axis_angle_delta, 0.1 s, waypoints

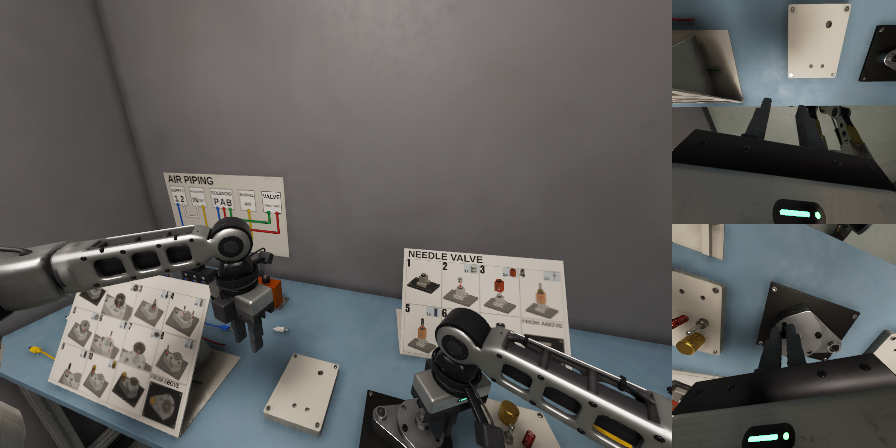R 437 12 91, -1 0 -100, -70 71 1, 9. L 328 357 213, 0 0 -100, 0 -100 0, 35. Base. Camera 121 46 563, 82 47 -33, 49 -87 0

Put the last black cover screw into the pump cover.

right position: 0.1 0.0 -0.1; rotation: -0.09 -0.22 -0.97 1.1; gripper: 0.0
left position: 0.0 0.0 0.0; rotation: 0.41 0.81 -0.42 0.2; gripper: 3.5
base: 0.0 0.0 0.0
